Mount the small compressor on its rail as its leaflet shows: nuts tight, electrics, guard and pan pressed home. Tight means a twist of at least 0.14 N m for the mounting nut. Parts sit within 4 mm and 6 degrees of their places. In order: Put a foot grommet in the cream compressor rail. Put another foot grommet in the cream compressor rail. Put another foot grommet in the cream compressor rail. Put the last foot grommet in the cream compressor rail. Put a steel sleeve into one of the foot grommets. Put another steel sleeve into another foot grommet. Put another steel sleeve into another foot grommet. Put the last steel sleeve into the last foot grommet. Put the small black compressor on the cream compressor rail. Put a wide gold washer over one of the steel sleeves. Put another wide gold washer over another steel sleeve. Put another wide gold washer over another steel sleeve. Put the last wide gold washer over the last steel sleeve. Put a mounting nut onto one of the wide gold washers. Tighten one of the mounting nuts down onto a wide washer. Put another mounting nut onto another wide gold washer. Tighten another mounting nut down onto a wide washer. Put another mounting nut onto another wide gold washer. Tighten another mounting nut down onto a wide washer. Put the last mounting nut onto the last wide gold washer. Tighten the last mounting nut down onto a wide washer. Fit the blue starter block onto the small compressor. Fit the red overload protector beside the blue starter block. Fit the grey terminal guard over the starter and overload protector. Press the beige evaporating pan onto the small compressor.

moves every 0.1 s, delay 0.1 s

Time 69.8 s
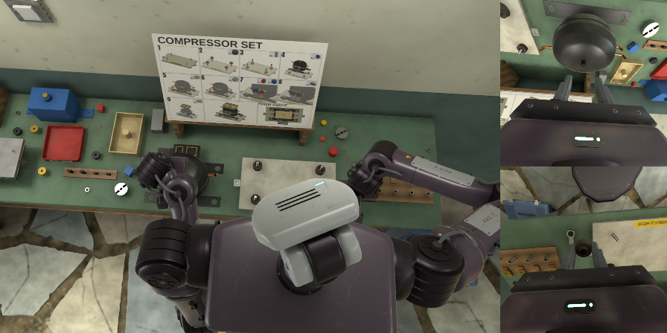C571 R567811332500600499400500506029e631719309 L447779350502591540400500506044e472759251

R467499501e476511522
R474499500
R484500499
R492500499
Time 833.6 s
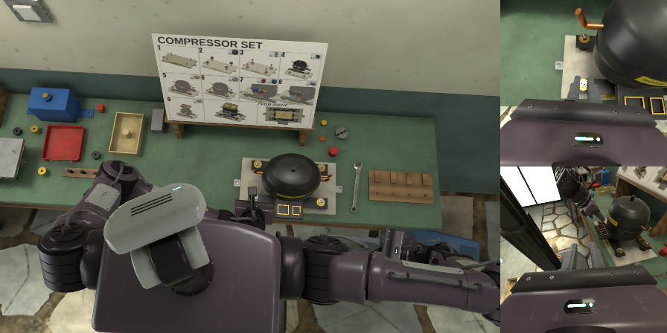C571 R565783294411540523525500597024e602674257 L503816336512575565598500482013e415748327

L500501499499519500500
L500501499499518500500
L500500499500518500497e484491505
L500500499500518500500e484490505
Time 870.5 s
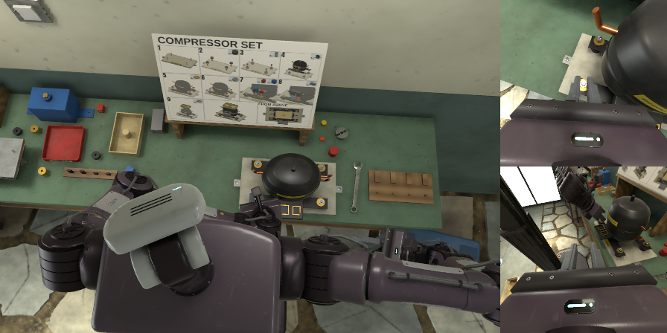C571 R565783294411540523525500597024e602674257 L503817337486576564598501520012e425753320

L500499500500511500500
L500499500500515500500
L501499500500517500500
L501499500500518500500
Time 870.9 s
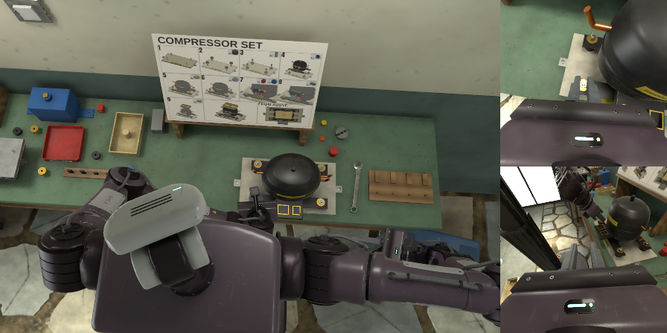C571 R565783294411540523525500597024e602674257 L503817337500576565600500499012e419750323

L501499500500519500500
L501499500500519500500
L501499500500518500500
L501499500500518500500e483491507
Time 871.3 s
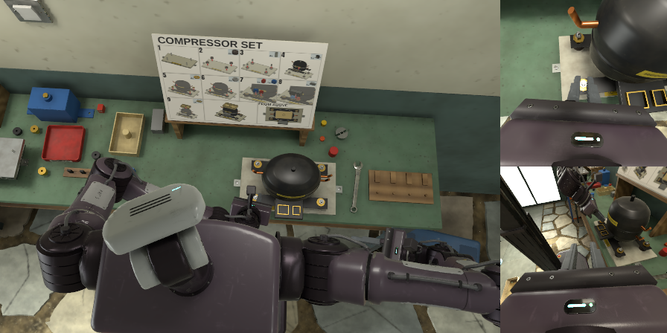C571 R565783294411540523525500597024e602674257 L504817337517576563596500474012e414747327

L501499500501519500500e483491506
L501499500501519499500
L501499500500519499500
L501499500500519500500
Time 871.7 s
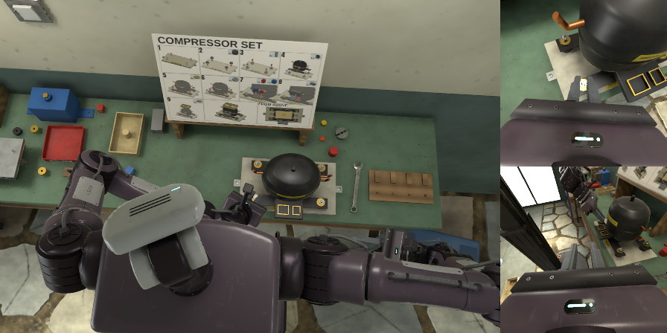C571 R565783294411540523525500597024e602674257 L504817337535576555585500447012e406743330

L501499499500518500500
L501499499500518500500
L501499499501519500500
L501499499501519499500
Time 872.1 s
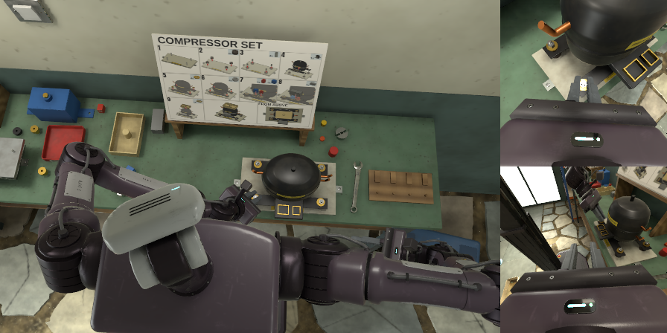C571 R565783294411540523525500597024e602674257 L504817336549576543566500425012e399737332

L501499499500518499500
L501499499500518500500
L501499499500519500500
L501499499500519500500
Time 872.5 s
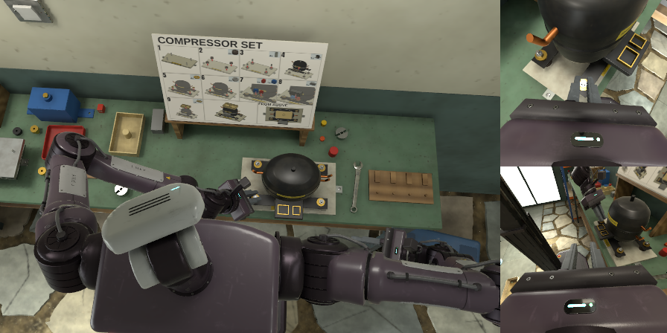C571 R565783294411540523525500597024e602674257 L505817336560576525539500408012e396729337

L501499499500518499500
L500499499501518499500
L500499499501518500500
L500499499500519500500
